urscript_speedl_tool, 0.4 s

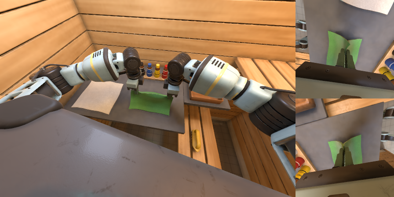R 123 444 329, 0 100 0, -18 0 -98, 5. L -66 445 367, 0 100 0, 18 0 98, 4. Base. Head 20 54. Camera 1333, 0 81 58, 100 0 0

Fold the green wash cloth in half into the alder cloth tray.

speedl(in_tool([0.001, 0.002, -0.087, -0.02, 0.00, 0.00]), a=5) # right
rq_move(255) # right
speedl(in_tool([0.000, 0.000, -0.089, 0.00, 0.00, 0.00]), a=5) # left
rq_move(255) # left
set_base([0.000, 0.000, 0.000])
set_head([0.00, 0.00])
